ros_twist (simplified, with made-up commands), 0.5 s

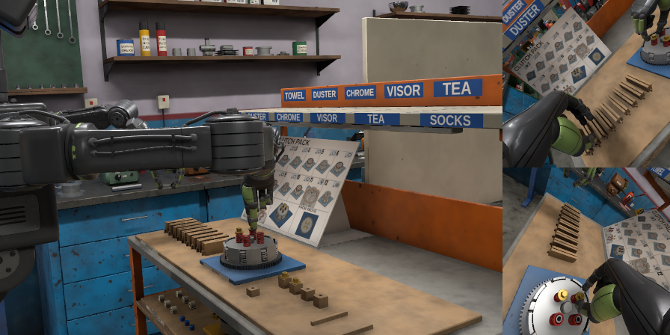R 537 -29 110, 0 -1 -100, 36 93 -1, 8, tips 15 30 125, 15 63 126, 7 43 74, -10 41 66, -22 39 59. L 448 283 172, -2 -1 -100, -97 25 2, 21, tips 15 -29 125, 24 -65 126, 6 -64 125, -10 -41 66, -21 -39 59. Base. Camera -30 -1052 398, 48 87 -14, 87 -49 -5

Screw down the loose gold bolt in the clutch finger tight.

right_twist: {linear: {x: -0.002, y: 0.001, z: -0.002}, angular: {x: 0.00, y: 0.01, z: 1.73}}
right_gripper: {position: 0.008}
right_thumb: {thumb_x: 0.000, thumb_y: 0.000, thumb_z: 0.000}
right_index: {index_x: 0.000, index_y: 0.000, index_z: 0.000}
right_middle: {middle_x: 0.000, middle_y: 0.000, middle_z: 0.000}
right_ring: {ring_x: 0.000, ring_y: 0.000, ring_z: 0.000}
right_little: {little_x: 0.000, little_y: 0.000, little_z: 0.000}
left_twist: {linear: {x: 0.001, y: 0.000, z: 0.000}, angular: {x: 0.00, y: 0.00, z: 0.00}}
left_gripper: {position: 0.021}
left_thumb: {thumb_x: 0.000, thumb_y: 0.000, thumb_z: 0.000}
left_index: {index_x: 0.000, index_y: 0.000, index_z: 0.000}
left_middle: {middle_x: 0.000, middle_y: 0.000, middle_z: 0.000}
left_ring: {ring_x: 0.000, ring_y: 0.000, ring_z: 0.000}
left_little: {little_x: 0.000, little_y: 0.000, little_z: 0.000}
cmd_vel: {linear: {x: 0.000, y: 0.000}, angular: {z: 0.000}}
